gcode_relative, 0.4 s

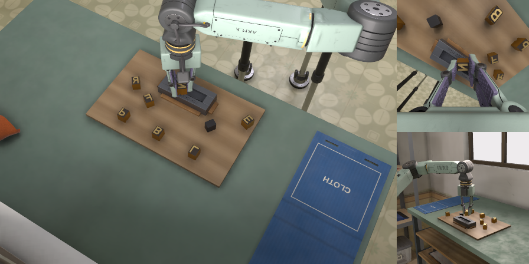R 597 -283 86, 0 0 -100, 27 -96 0, 23. Camera 1175 -147 926, -48 -8 -88, -18 98 1

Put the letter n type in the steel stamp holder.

G91 G1 X-3.9 Y22.1 Z0.5 A0.1 B0.1 C16.2 S18.9
